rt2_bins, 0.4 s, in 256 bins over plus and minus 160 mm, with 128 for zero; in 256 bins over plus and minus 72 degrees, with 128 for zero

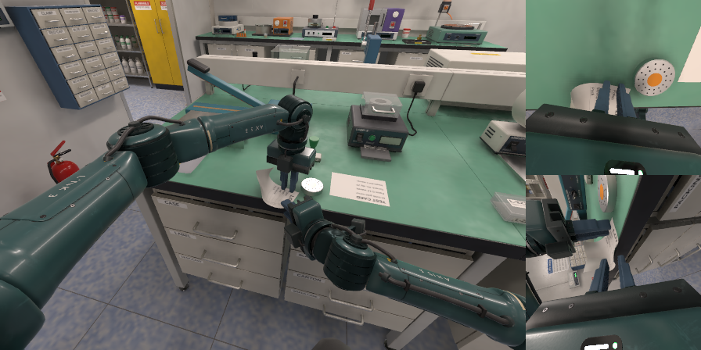R 484 60 878, 76 54 -37, -19 -35 -92, 18. L 582 76 863, 0 -1 -100, -24 -97 1, 13. Head 15 38. Camera 111 22 1266, 76 20 -61, 26 -97 0

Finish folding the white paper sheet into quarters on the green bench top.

0 133 131 125 128 128 128 214 128 128 128 128 128 128 224 128 128
